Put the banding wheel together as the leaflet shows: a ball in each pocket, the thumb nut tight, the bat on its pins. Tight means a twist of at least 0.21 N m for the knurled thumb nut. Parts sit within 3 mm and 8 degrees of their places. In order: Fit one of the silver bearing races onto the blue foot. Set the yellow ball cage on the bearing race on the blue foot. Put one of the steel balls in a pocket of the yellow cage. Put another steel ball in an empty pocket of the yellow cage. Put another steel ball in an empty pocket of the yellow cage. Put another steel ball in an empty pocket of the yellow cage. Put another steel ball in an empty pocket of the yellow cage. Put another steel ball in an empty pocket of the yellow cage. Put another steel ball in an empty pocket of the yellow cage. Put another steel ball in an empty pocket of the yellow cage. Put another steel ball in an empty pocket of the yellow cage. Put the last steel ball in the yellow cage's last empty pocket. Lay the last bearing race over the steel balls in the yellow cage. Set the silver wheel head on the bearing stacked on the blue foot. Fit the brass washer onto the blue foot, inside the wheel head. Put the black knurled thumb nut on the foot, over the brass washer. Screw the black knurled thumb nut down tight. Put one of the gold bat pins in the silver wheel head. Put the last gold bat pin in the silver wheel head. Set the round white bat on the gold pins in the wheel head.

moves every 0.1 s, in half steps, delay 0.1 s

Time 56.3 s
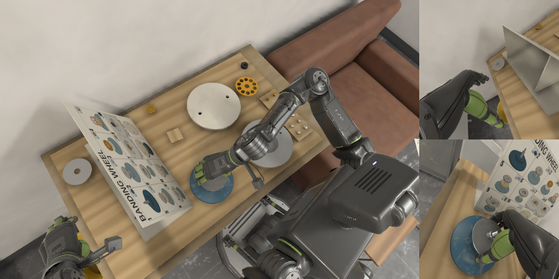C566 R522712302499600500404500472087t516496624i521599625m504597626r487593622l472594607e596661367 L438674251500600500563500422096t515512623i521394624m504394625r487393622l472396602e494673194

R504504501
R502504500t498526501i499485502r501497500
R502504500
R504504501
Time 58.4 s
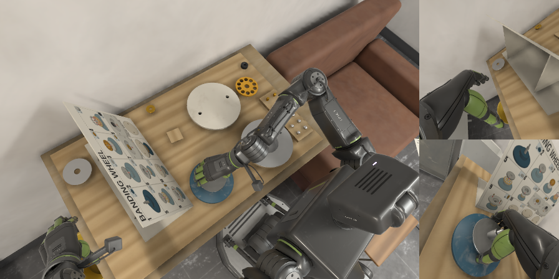C566 R522716302497600501404497473087t515496624i521599625m504597626r487593622l472594607e596663367 L438674251500600500563500422096t515512623i521394624m504394625r487393622l472396602e494673194

hold
Rt499517502i499490502m500495500r501497500
R502498501t500504501i500498501m500499500r500499500
Rt500499500i500501500m500502500r500502500l500501499
Rt500497500i500503500m500504500r500504500l500503499
Rt500494499i500504499m500507500r500510500l500507497
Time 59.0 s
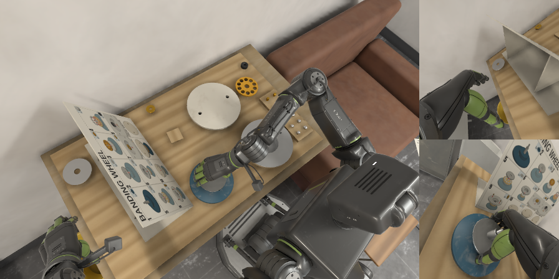C566 R522716302497600501404497473093t515493624i521602625m504599626r487595622l473594608e597663368 L438674251500600500563500422096t515512623i521394624m504394625r487393622l472396602e494673194

Rt500493499i500505499m500507500
Rr500508499l500507496
Rt500499500i500501500l499506497
Rm500501499
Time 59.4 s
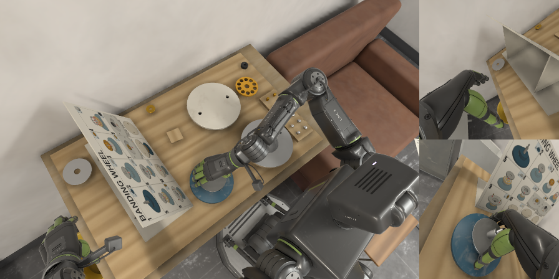C566 R522716302497600501404497473096t515487623i521607624m504606626r487606622l473601604e597663368 L438674251500600500563500422096t515512623i521394624m504394625r487393622l472396602e494673194

hold
R502492500
R502482500
R504472499
